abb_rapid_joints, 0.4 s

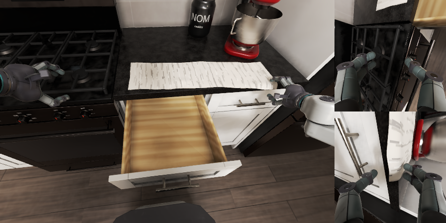R joints 98 102 -117 112 -10 -16 96, 590 -568 903, 88 -8 -47, 47 -4 88, 57, tips 0 -37 145, 12 37 147, -12 36 147. L joints 135 87 -123 144 58 -57 72, 561 291 1026, 68 -18 -71, -73 -16 -66, 65, tips 0 42 146, 12 -40 147, -12 -40 147. Torso joints 194. Camera 179 -11 1353, 59 -9 -81, -12 -99 2
T_ROB_R: MoveAbsJ [97.6,102.2,-117.4,112.4,-9.6,-16.2,96.2], vmax, fine, tool0;
T_ROB_R: g_MoveTo 56.7;
T_ROB_R: Set_thumb [0.0,-37.4,145.5];
T_ROB_R: Set_index [11.5,36.5,146.8];
T_ROB_R: Set_middle [-11.5,36.1,146.8];
T_ROB_L: MoveAbsJ [134.6,87.1,-123.0,143.6,57.7,-56.8,71.7], vmax, fine, tool0;
T_ROB_L: g_MoveTo 64.6;
T_ROB_L: Set_thumb [0.0,41.5,145.7];
T_ROB_L: Set_index [11.5,-40.0,146.7];
T_ROB_L: Set_middle [-11.5,-40.3,146.6];
Set_torso [194.3];

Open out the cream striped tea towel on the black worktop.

T_ROB_R: MoveAbsJ [96.2,101.2,-115.2,112.3,-6.5,-16.7,94.0], vmax, fine, tool0;
T_ROB_R: g_MoveTo 42.8;
T_ROB_R: Set_thumb [0.0,-29.9,145.5];
T_ROB_R: Set_index [11.5,29.1,146.8];
T_ROB_R: Set_middle [-11.5,28.7,146.8];
T_ROB_L: g_MoveTo 65.0;
T_ROB_L: Set_thumb [0.0,41.2,145.7];
T_ROB_L: Set_index [11.5,-40.9,146.7];
T_ROB_L: Set_middle [-11.5,-41.3,146.6];
